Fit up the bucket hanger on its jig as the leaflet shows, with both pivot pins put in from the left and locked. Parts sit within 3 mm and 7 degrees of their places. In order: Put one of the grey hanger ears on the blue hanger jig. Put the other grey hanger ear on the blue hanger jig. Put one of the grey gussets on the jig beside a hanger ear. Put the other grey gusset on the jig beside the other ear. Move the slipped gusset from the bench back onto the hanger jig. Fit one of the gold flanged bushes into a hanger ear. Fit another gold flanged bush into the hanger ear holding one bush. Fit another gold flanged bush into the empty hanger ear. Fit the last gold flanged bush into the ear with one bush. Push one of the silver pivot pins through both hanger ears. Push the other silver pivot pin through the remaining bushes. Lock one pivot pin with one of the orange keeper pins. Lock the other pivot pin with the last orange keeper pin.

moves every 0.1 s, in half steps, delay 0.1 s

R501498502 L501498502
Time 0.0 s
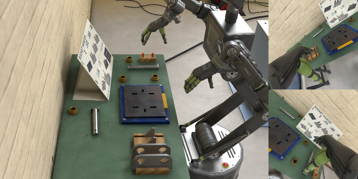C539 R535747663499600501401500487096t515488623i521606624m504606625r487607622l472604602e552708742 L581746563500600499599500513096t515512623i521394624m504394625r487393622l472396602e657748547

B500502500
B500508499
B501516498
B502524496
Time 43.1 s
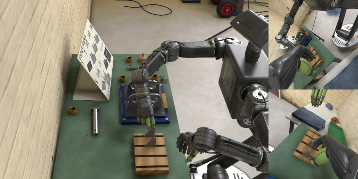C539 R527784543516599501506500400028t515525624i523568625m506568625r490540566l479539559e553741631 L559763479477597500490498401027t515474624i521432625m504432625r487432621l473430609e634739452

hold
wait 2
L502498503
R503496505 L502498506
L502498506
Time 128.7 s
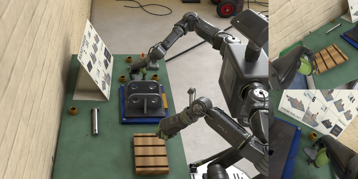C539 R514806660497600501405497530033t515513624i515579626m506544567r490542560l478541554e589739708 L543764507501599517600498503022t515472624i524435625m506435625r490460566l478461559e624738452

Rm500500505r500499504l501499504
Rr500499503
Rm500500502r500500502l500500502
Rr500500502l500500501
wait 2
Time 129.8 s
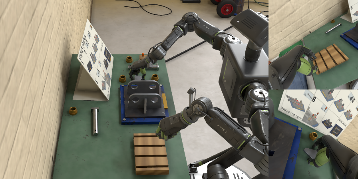C539 R514806659497600501405497531026t515517624i515574625m506544573r490540565l479539559e589739707 L543764507501599517600498503022t515472624i524435625m506435625r490460566l478461559e624738452

R502502503
hold
R501500502t500499500
hold
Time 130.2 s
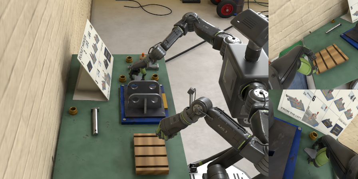C539 R514807659498600500405498531027t515518624i515576625m506544574r490540566l479539560e589739707 L543764507501599517600498503022t515472624i524435625m506435625r490460566l478461559e624738452

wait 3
Rt500505500i500496500
hold
Ri500496500
R501502502501500502500t500504500i500496500
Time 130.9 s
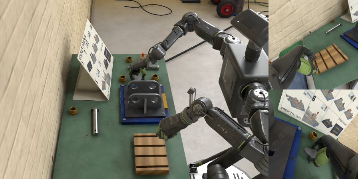C539 R515807659498600501405498531023t515520624i515573625m506544574r490540566l479539560e589739707 L543764507501599517600498503022t515472624i524435625m506435625r490460566l478461559e624738452

Rt500504500
R501500502i500496500
Rt500505500i500496500
Ri499496500
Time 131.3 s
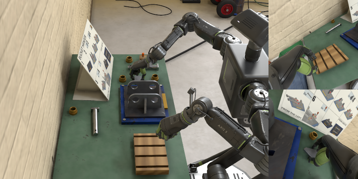C539 R515806659498600501405497531019t515522624i516569625m506544574r490540566l479539560e589739707 L543764507501599517600498503022t515472624i524435625m506435625r490460566l478461559e624738452

Rt499505500i499496500
Rt500502500i500499500
Rt500507498i501494498m500500499r500500499l500500499
Rt501513497i502488497m500500497r500500497l501500497
Rt501517496i502486496
Rm500500497r500500497l501500497
Rt501517496i502486496m500500497r500500497l500500497
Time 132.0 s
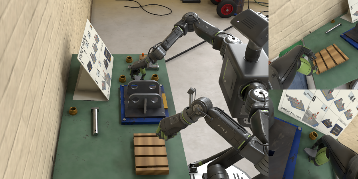C539 R515807659498600501405497531015t515524624i516566625m506544571r490540563l479539557e589739707 L543764507501599517600498503022t515472624i524435625m506435625r490460566l478461559e624738452

Rm500500497
Rm500500497r500500497l500500498
Rm500500497r500500497l500501498
hold
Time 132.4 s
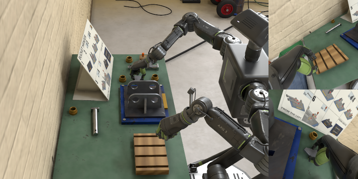C539 R515807659498600501405497531015t515525624i516566625m506544567r490540560l479539554e589739707 L543764507501599517600498503022t515472624i524435625m506435625r490460566l478461559e624738452

R502496503498500501500m500500497r500501498l500501498
R503492505493500504500
R504484507489500509500t501513497i501488497m500501498r499501498l500501498
R505478508484500513500t500508498i500493498m500501498
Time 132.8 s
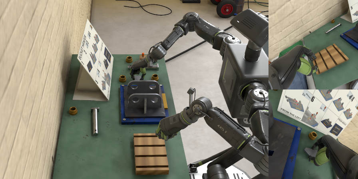C539 R515806660496600498405497531015t515525624i516566625m507544564r491541558l479541552e590739708 L542764507501599517600498503022t515472624i524435625m506435625r490460566l478461559e624738452

R508476509481500512500t500507499i500494499m500501499r499501499
R508476512481500512500i501493498r500502500
R508476512481500512500t501509498i502491498
R511482514483500511500t501509498i501492498r500501500
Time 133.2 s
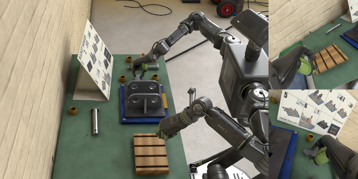C539 R516801662487598485406492532008t515530624i516561624m507545563r490543556l478541551e598740713 L543764507501599517600498503022t515472624i524435625m506435625r490460566l478461559e624738452

R513484516483500511500t501508498i501493498
R510488512485500510500t499499502i499503502m500499512r500497510l501498509
Rt499497502i499504503
Rt499498502
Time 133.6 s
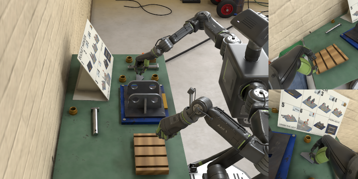C539 R517798664480594474406489533000t516535623i516558624m507543569r490541562l479540555e608741716 L543764507501599517600498503022t515472624i524435625m506435625r490460566l478461559e624738452

Rt500503501i500498501r500500502l500500502
Rt500504500i501495500
Rt500505500i501494500
Rt499505500i500494500
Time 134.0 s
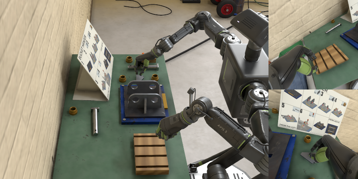C539 R517798664480594474406489533000t515537624i516556626m507544575r490540566l479539560e608741716 L543764507501599517600498503022t515472624i524435625m506435625r490460566l478461559e624738452

R502498499503500498500t499487500i498513500
R501500497508498495500t500479500i499522499
R498504494515496490500i499520499
R499506491520494487500
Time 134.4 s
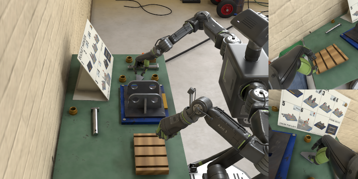C539 R517799664483596478406491532017t515524625i515569626m507544575r490540566l479539560e607740716 L543764507501599517600498503022t515472624i524435625m506435625r490460566l478461559e624738452

R499506491521494484500
R499506491522494483500
R499506491522494486500
R500504493517494489500
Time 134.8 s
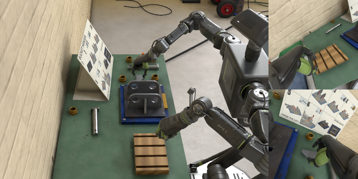C539 R517801662495600493404497526027t515518624i515575625m507544575r490540566l479539560e598739713 L543764507501599517600498503022t515472624i524435625m506435625r490460566l478461559e624738452

R501502494512496492500
hold
hold
hold
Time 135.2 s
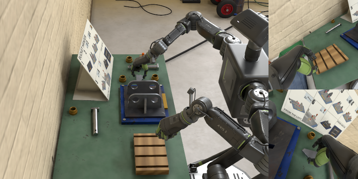C539 R517802662500600500403500524027t515518624i515575625m507544575r490540566l479539560e594738710 L543764507501599517600498503022t515472624i524435625m506435625r490460566l478461559e624738452

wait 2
R501502502
R501508502
R503514501
R502514499
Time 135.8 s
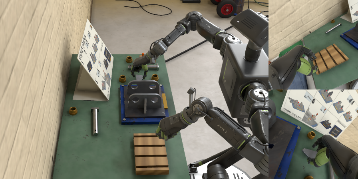C539 R517803662499600500403499524027t515518624i515575625m507544575r490540566l479539560e594739710 L543764507501599517600498503022t515472624i524435625m506435625r490460566l478461559e624738452

R502512499
R503510501
hold
hold
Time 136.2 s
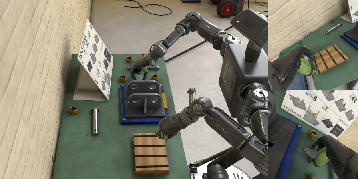C539 R517806662500600500403500524027t515518624i515575625m507544575r490540566l479539560e593740710 L543764507501599517600498503022t515472624i524435625m506435625r490460566l478461559e624738452

hold
R502500499
R502502499
R500504500
R501506502
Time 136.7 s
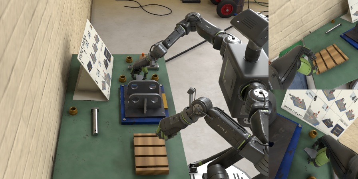C539 R517806662499600500403499524027t515518624i515575625m507544575r490540566l479539560e593740710 L543764507501599517600498503022t515472624i524435625m506435625r490460566l478461559e624738452

R503506501
hold
hold
hold
R503508501
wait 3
R503506501501500497500
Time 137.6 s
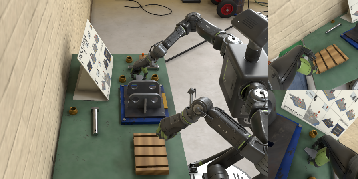C539 R517807661499600500403499524027t515518624i515576625m507544575r490540566l479539560e593740710 L543764507501599517600498503022t515472624i524435625m506435625r490460566l478461559e624738452

hold
hold
hold
R504506502499500498500
hold
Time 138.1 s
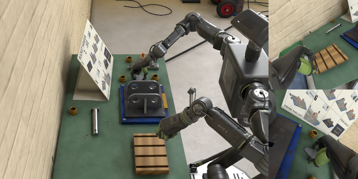C539 R517807661500600500403500524027t515518624i515576625m507544575r490540566l479539560e593740710 L543764507501599517600498503022t515472624i524435625m506435625r490460566l478461559e624738452

hold
hold
R503506501500500500500
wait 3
Ri501500501
hold
hold
R503508501
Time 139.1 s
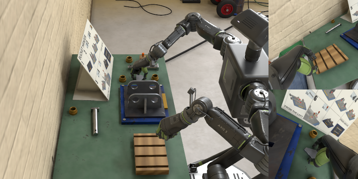C539 R517807662499600500403499524027t515518624i515575626m507544575r490540566l479539560e593740710 L543764507501599517600498503022t515472624i524435625m506435625r490460566l478461559e624738452

Ri500501500
hold
Rt500505500i500493500
Ri500494500
R504506502t500505500i500493500
Rt500505500i500491499
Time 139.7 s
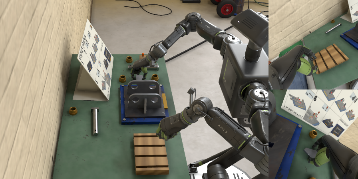C539 R517807661499600500403499524023t515521625i515574626m507544575r490540566l479539560e593740710 L543764507501599517600498503022t515472624i524435625m506435625r490460566l478461559e624738452

Rt499500500i500491499
Rt500499500i501492500
Rt500501500i501498500
Rt500507499i501493498m500500499r500500499l500500499
R504508500t501515497i502487496m500500497r500500497l500500497
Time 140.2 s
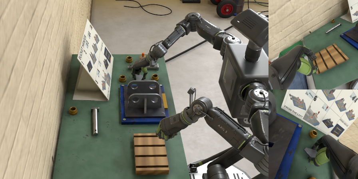C539 R517807662499600500403499524019t515522625i515566626m507544575r490540566l479539560e593740710 L543764507501599517600498503022t515472624i524435625m506435625r490460566l478461559e624738452

Rt501519495i502483494l501500497
Rm500500497r500500497
Ri502484495m500500497r500500497l501501498
Rt502518496m500500497l500500498
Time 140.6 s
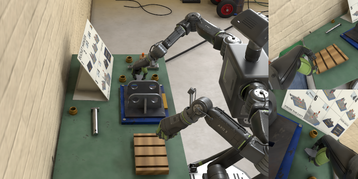C539 R517807661500600500403500524015t515524624i515564625m507544571r490540563l479539557e593740710 L543764507501599517600498503022t515472624i524435625m506435625r490460566l478461559e624738452

Rm500500497r500500497l500500498
Rm500500497r500500497l500500498
R502504503497500502500
R503500505492500505500m500500497r500501497l500501498
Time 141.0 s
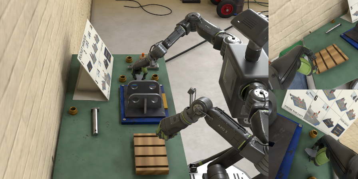C539 R517807661500600499403500524015t515524624i515564625m507544567r490540559l479540554e593740710 L543764507501599517600498503022t515472624i524435625m506435625r490460566l478461559e624738452

R505496508485502510500
R506492510478502514500m500500497l500501498
R506486510473500517500t502514497i503486496r500501499
R506484510473500517500t501509498i501491498m500501498l500501499
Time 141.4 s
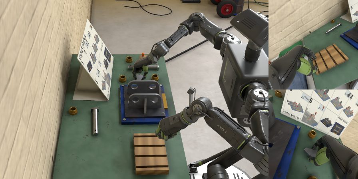C539 R517806662492599486403496525015t515525624i515565625m507544564r490541557l478541552e599741713 L542764507501599517600498503022t515472624i524435625m506435625r490460566l478461559e624738452

R508486509473500517500t501507498i501493498r499502499
R506488510473500517500t501508498i501491498
R506488510472500516500t501510498i502489497
R506490510472500516500t501512498i502488497
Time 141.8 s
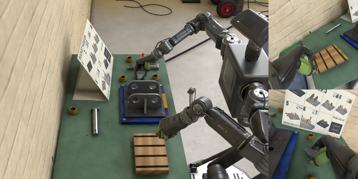C539 R518803663480592466404489526016t515524624i515565625m507545563r490542556l478542551e610742717 L543764507501599517600498503022t515472624i524435625m506435625r490460566l478461559e624738452

R506490510473500517500t501514497i502486496
R508492512475500516500t501516496i502485495
R508492512474500515500t501517496i502483495
R508492512474500515500
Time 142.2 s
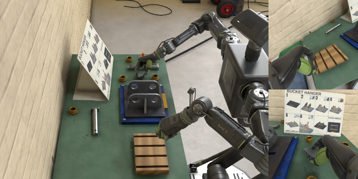C539 R519801665469580449406483529015t515524624i515565625m507545563r490543556l478542551e618743719 L543764507501599517600498503022t515472624i524435625m506435625r490460566l478461559e624738452

R510492512481500512500i503484495
R511488514493500504500
R509484513503500498500
R510484515507500496500
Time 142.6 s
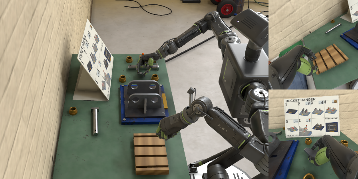C539 R521799668465573441407480531015t515524624i516564625m507545563r490543556l478542551e623742719 L543764507501599517600498503022t515472624i524435625m506435625r490460566l478461559e624738452

R511486517508500495500
R512488519508500495500
R513490516507500496500
R508488509506500498500t503517496
